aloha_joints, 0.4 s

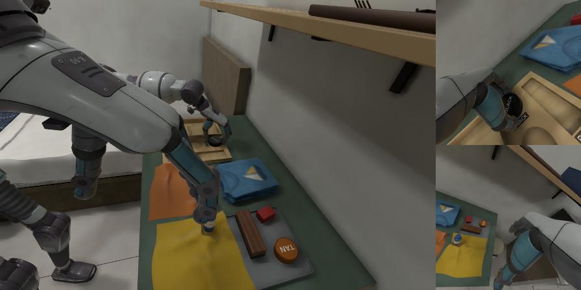R joints 86 53 -57 122 -126 92 -122, 665 -196 394, 0 0 -100, 100 0 0, 119, tips 21 -14 152, 30 130 154, 6 130 155. L joints 36 45 -18 92 35 -61 21, 734 447 41, 0 0 -100, -100 -7 0, 58, tips 22 -17 153, 33 -96 154, 9 -94 154. Torso joints 514. Base. Camera 748 -351 590, 0 81 -59, 99 6 8
[0.625, 0.784, -0.322, 1.597, 0.609, -1.058, 0.367, 0.49, 0.022, -0.017, 0.153, 0.033, -0.096, 0.154, 0.009, -0.094, 0.154, 1.509, 0.932, -0.995, 2.134, -2.198, 1.598, -2.125, 1.00, 0.021, -0.014, 0.152, 0.030, 0.130, 0.154, 0.006, 0.130, 0.155, 0.514, 0.000, 0.000, 0.000]

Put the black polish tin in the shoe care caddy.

[0.622, 0.784, -0.323, 1.598, 0.605, -1.058, 0.369, 0.51, 0.022, -0.016, 0.153, 0.033, -0.097, 0.154, 0.009, -0.095, 0.154, 1.511, 0.931, -0.995, 2.134, -2.198, 1.600, -2.125, 1.00, 0.021, -0.013, 0.152, 0.030, 0.130, 0.154, 0.006, 0.130, 0.155, 0.514, 0.000, 0.000, 0.000]
